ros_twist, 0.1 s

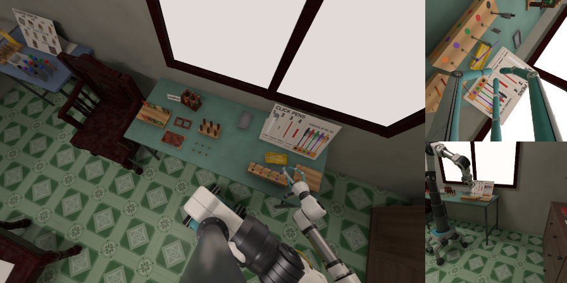R 477 -161 967, 55 55 -63, 56 32 77, 20, tips 0 -17 200, 14 8 200, -14 8 200. Base. Head 39 69. Camera 16 24 2040, 28 23 -93, 63 -78 -1

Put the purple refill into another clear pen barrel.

twist: {linear: {x: -0.046, y: 0.034, z: -0.019}, angular: {x: -0.07, y: 0.46, z: -0.51}}
gripper: {position: 0.020}
thumb: {thumb_x: 0.000, thumb_y: 0.000, thumb_z: 0.000}
index: {index_x: 0.000, index_y: 0.000, index_z: 0.000}
middle: {middle_x: 0.000, middle_y: 0.000, middle_z: 0.000}
cmd_vel: {linear: {x: 0.000, y: 0.000}, angular: {z: 0.00}}
head: {pan: 0.00, tilt: 0.00}
